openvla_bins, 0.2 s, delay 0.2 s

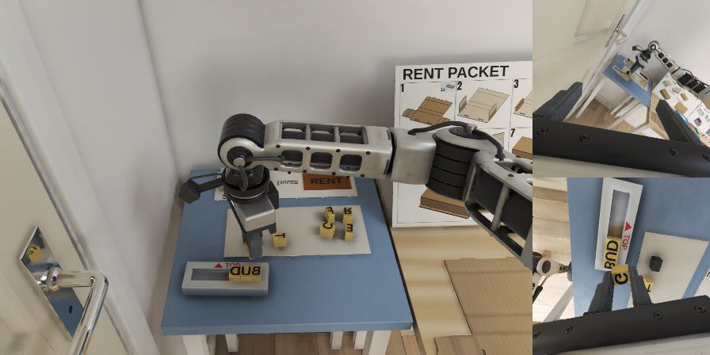R -24 109 737, 4 75 66, -37 -60 71, 23. L -86 325 150, -12 -40 91, 88 -46 -9, 110. Camera 648, -4 -75 -66

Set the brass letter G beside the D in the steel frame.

115 136 129 128 145 143 40 128 128 128 128 128 128 255
